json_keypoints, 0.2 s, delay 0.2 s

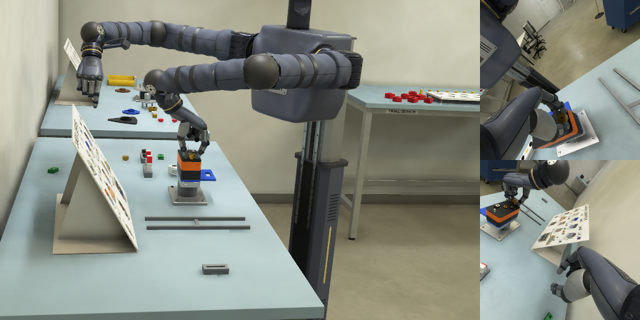R 579 -288 1088, 0 0 -100, 45 89 0, 10, tips 16 29 125, 15 65 125, 7 44 74, -10 40 66, -21 39 60. L 440 39 998, 0 -1 -100, 94 -35 0, 16, tips 16 -31 125, 25 -61 126, 6 -62 125, -10 -43 56, -22 -42 51. Base. Camera 1465 1550 1490, -60 -76 -27, -79 60 8
{"right": {"points": [579.3, -288.2, 1207.9, 572.5, -301.6, 1087.9, 586.2, -274.8, 1087.9], "thumb": [15.6, 29.3, 124.6], "index": [15.3, 64.8, 125.4], "middle": [6.7, 43.9, 73.7], "ring": [-9.8, 40.3, 66.0], "little": [-21.1, 38.7, 59.9]}, "left": {"points": [440.3, 39.3, 1118.3, 456.9, 32.3, 998.3, 423.1, 45.0, 998.3], "thumb": [16.1, -30.7, 124.7], "index": [24.7, -61.2, 125.7], "middle": [5.9, -62.4, 125.5], "ring": [-10.0, -43.1, 55.8], "little": [-22.0, -42.1, 50.9]}, "base": [0.0, 0.0, 0.000]}

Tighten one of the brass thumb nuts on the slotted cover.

{"right": {"points": [578.9, -289.0, 1207.8, 572.0, -302.5, 1087.8, 585.9, -275.4, 1087.8], "thumb": [15.7, 29.1, 124.7], "index": [15.2, 64.0, 124.6], "middle": [6.7, 44.0, 73.9], "ring": [-9.9, 40.1, 65.3], "little": [-20.8, 38.6, 59.9]}, "left": {"points": [439.6, 37.9, 1124.1, 463.4, 34.9, 1004.3, 417.4, 41.0, 1004.0], "thumb": [15.5, -25.9, 124.7], "index": [23.8, -67.9, 125.8], "middle": [5.9, -65.9, 125.5], "ring": [-10.0, -41.6, 59.3], "little": [-21.5, -40.6, 53.4]}}
